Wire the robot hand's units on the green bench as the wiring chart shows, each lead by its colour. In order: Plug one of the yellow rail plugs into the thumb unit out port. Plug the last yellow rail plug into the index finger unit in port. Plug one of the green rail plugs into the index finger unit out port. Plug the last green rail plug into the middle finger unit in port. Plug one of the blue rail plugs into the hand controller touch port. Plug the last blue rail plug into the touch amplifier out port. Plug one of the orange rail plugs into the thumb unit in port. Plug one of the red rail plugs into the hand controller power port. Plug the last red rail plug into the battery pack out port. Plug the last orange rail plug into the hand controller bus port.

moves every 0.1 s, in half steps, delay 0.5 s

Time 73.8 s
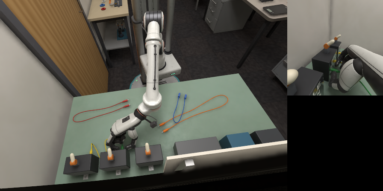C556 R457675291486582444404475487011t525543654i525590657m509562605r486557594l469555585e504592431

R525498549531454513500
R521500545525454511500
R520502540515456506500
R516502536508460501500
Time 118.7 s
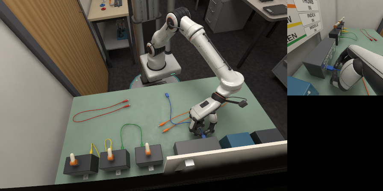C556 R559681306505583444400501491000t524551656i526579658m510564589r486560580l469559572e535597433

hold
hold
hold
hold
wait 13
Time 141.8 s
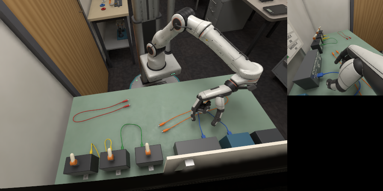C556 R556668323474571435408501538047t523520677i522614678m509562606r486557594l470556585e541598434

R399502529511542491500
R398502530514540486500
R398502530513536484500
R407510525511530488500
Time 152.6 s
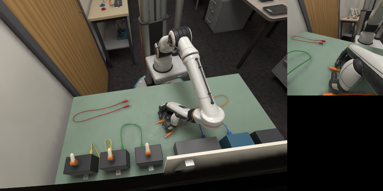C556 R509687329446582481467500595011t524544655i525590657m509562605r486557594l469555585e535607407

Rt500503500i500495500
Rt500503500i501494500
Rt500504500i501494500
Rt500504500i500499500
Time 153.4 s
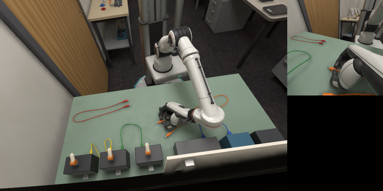C556 R509687329446582481467500595000t524552655i526579658m509562605r486557594l469555585e535607408

R500500500t501504498i501495498m500500495r500500496l501501496
Rt501503498i501497498r500500496
R500502503m500500496r500501496l500501497
Rm500500496r500501496l500501497
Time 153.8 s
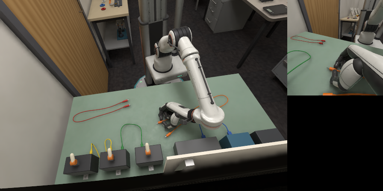C556 R509687329446582481467500595000t524552655i526579657m509562602r486558591l470556582e535607408

R498500501t500503499i500497499m500500496l500501497
Rt500504499i500496499m500501496r499501497l500501497
Rt500505498i500495498m500501497r499501497
Rm500501497l500501498
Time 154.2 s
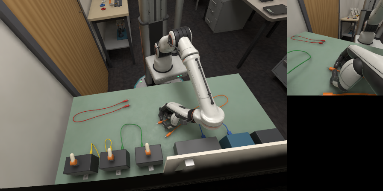C556 R509688329446582481467500595000t525551654i526579657m509562597r486558586l470557578e535607407

Rt500506498i501494497m500501498r500502498
Rt500507497m500501498r500502498
Rt501507497i502493496l500500499
R500496503
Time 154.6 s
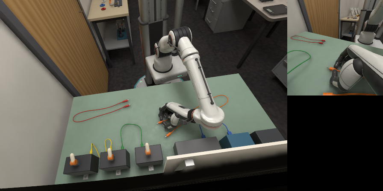C556 R509688329446582481467500595000t525551654i526579657m509563592r486559582l469559574e535607407

R497476503i501493496
R491452502498496501500t500506497i500494497r500501499
R463440505495490504500t500505498i500495498
R434444511494486505500t500503499i500497499
R409458513492480509500t501504498i501496498m500500501r500500501
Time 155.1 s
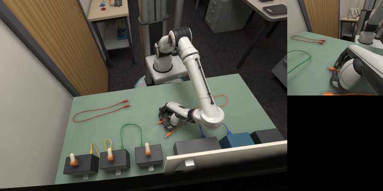C556 R509688329446582481467500595000t525552654i526579657m509564589r486561580l469559573e535607408

R402472513490478510500t501505498
R398480514489474512500i501495497m499500500r499500500l501500500
R395482514488472510500t501506497i501494496m500500499
R395484511486470509500t501507497i501493496
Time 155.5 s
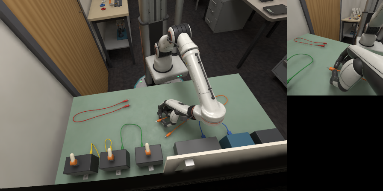C556 R503678329446581477463501593000t524552654i526579657m509564589r486561579l468559572e532600414

R394486507488468505500
R394490504493466501500
R392494501495466497500
R391496497495464494500
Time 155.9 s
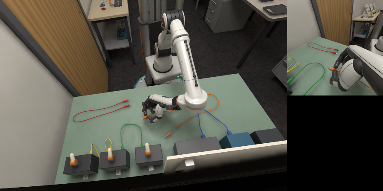C556 R482672330446575461446505584000t524551655i526579657m509564590r486561580l469559572e525590429

R388498494495462494500
R390498492496462495500
R391498491496464495500
R391498491498464494500
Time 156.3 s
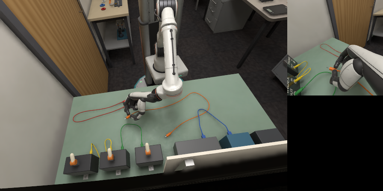C556 R459670330457571444427509568000t524551655i526579657m509564589r485561580l469559572e518584443

R391498491498464494500
R407498488502470496500
R426498486505478496500
R436498483507480496500
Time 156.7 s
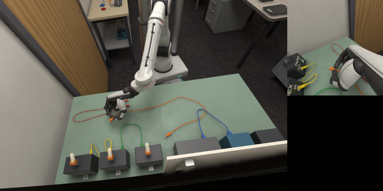C556 R437670327478571433412515544000t524551655i526578657m509564589r485561580l469559572e513582449

R440502469509478498500
R441510445510476497500
R449516425512474495500
R463520411512474495500
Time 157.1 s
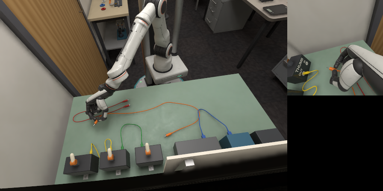C556 R417671324499572430405520522000t524551655i526578657m509564589r485561580l469559572e504585446

R478522407509478498500
R491520414506482498500
R497514430502488499500
R501508448
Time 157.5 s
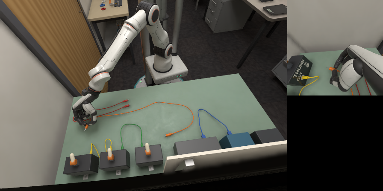C556 R405673316514577437403523507000t524551655i526578657m509564589r485561580l469559572e491593434

R505506465
hold
R502498496t501506497i501494497
Rt501504498i501496498
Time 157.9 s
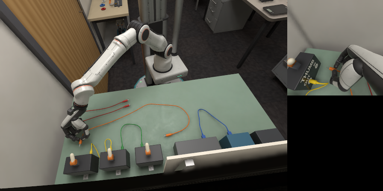C556 R401678298526581447404526493000t524551655i526578657m509564589r485561580l469559572e480608419

R501498502t500503499i500497499m500500501l501500501
Rm500499502r500499501l501499501
Rm500499503l501499502
R503496503r500499502
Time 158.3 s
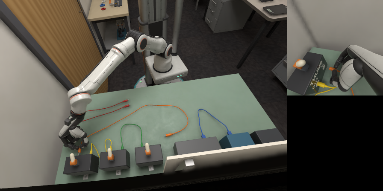C556 R401680291526580446404526492000t524551655i526578657m509564589r485561580l469559572e480611416

hold
hold
hold
hold
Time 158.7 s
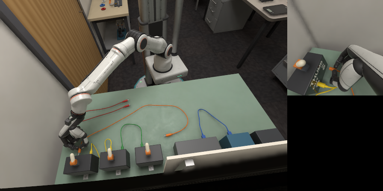C556 R401680291526580446404526492000t524551655i526579657m509563590r485560581l469559573e480611416

R502498499503496500500
R502498493t501504498i501496498
R502500490503494500500r500500499
R502500493t501505498i501495498m500500499
R501498494r500501499l500500499
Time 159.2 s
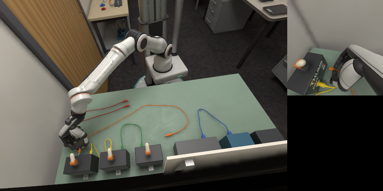C556 R402679291526580446404526492000t524552655i526579657m509563592r485560582l469558574e480611416

R502496493m500501499r500501499
R503498495
R502498496
R501496494t500504499i501496498
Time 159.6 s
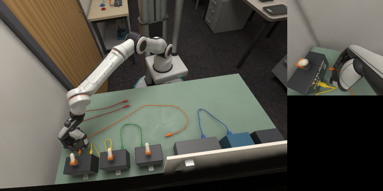C556 R402680290528581449404526489000t525552655i526579657m509563592r485560582l469558574e478614414

R502496496m500500501l501500501
Rr500499501
Rt501504498
Rt501505497i500495497
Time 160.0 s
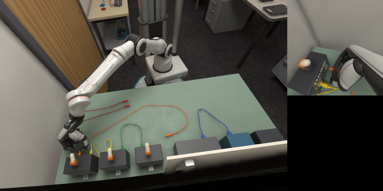C556 R402680288528581449404526489000t525552655i526578657m509564591r486561581l469558573e478615413

Rt501506497i501494497m500500499r500501498l501501499
Rt501509496i501492495r500501499
Rt502513494i502488493r500501499
R502496499t503515493i503486492m500500499r500500499
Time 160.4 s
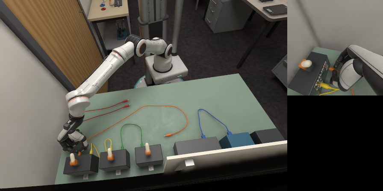C556 R402680288528581449404526489000t524552655i526578657m509564591r486560582l469558574e478616412

Rt502511495i502490494m500500498r500501498l500500499
Rt502512494i502489493
R502496499t502514493i502487492
R502496499t503516492i503485491
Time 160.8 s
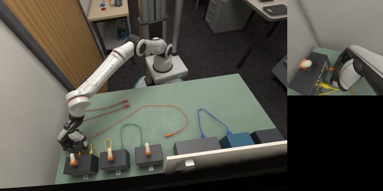C556 R402680288528581449404526489000t524552655i526578657m509564591r486561581l469559573e478616412

R502496496t503517491i503483490
Rt504519490i504482489
R505496493t503518491
R508496494500498500500
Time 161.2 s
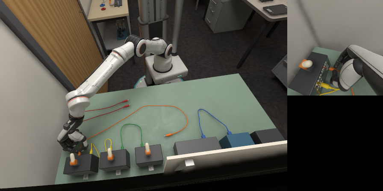C556 R402680287528581449404526489000t524552655i526579657m509564589r486561580l469559572e478616412

R505496496t505518491
R503494495
R505496493
R505496493
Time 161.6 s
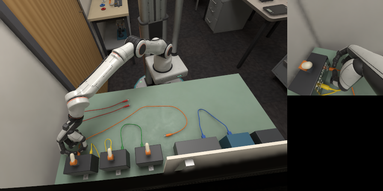C556 R402680286528581449404526489000t522553655i527579658m509564589r486561580l469559572e478617412

R506496492
R507496489
R505496488
R505496488
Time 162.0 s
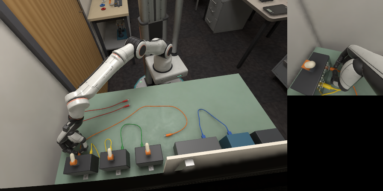C556 R402680285528581449404526489000t522553655i526579658m509564589r486561580l469559572e477618411

R507496486
R507496486
hold
hold
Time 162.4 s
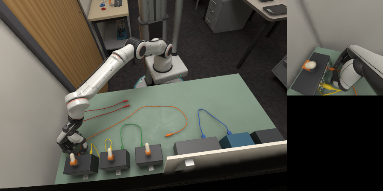C556 R402680285528581449404526489000t522553655i526579658m509564589r486561580l469559572e477619410

R505496496
R503496500t507518491
R501496504
R501496507
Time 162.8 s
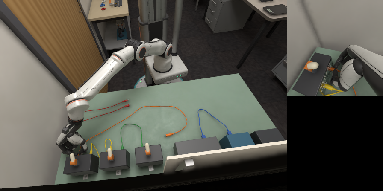C556 R402680284528581449404526489000t522553655i526579658m509564589r486561580l469559572e477620409

hold
R501496504
hold
hold
R501496504t503509496i502491495
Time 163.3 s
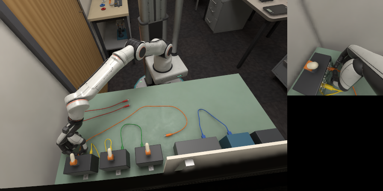C556 R403680284528581449404526489000t523553655i526579658m509564589r486561580l469559572e477619410

Rt499500500i500499500
Rt500499500i500501500
Rt500498500i500502500
Rt500497500i500503500
Rt500497500i500503500
Rt500492500i499509499m500499506r500497504l501498504
Rt501494500m500499508r500498504l500498504
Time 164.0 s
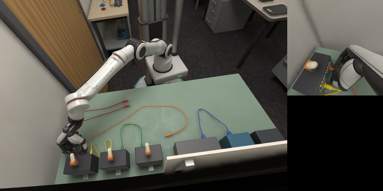C556 R403680284528581449404526489000t524552655i526579658m509564589r486561580l469559572e477619410

Rt501496500i499505499m499501510r500497509l501498508
Rm499500509r500499506l501499506
Rm500499507
Rm500500503r500500503l500500502
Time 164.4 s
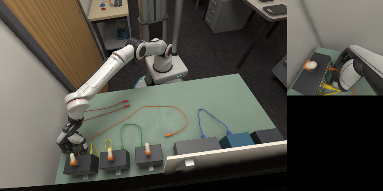C556 R402680284528581449404526489003t524549655i526582658m509564589r486561580l469559572e477619410

Rm500500503r500500503l500500503
hold
Rr500500503
Rm500500501r500499502l501499501
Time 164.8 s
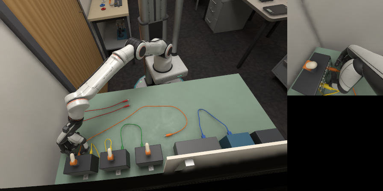C556 R402680284528581449404526489011t524544655i525589657m509563601r486558589l470556581e477619410

Rm500500501
R501486507500498500500t499495500i499505500
R500466516498494501500t499489500i499511500
R505448532494486502500t495485507i497515507
